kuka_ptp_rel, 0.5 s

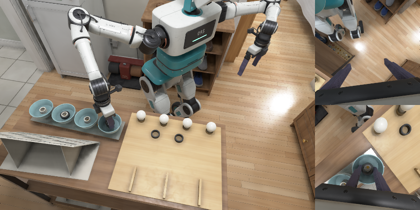R joints 58 133 -84 122 -81 64 -96, 143 -556 86, 0 0 -100, 100 -9 0, 44. L joints 99 65 -89 129 -81 94 -115, 344 250 163, 0 0 -100, 0 100 0, 128. Torso joints 305. Base. Camera 695 -714 935, -46 39 -79, 61 79 3

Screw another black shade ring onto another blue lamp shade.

R: PTP_REL {A1 -0.18, A2 -0.50, A3 0.14, A4 0.06, A5 -0.22, A6 -0.13, A7 0.62}
R: GRIP(34.0)
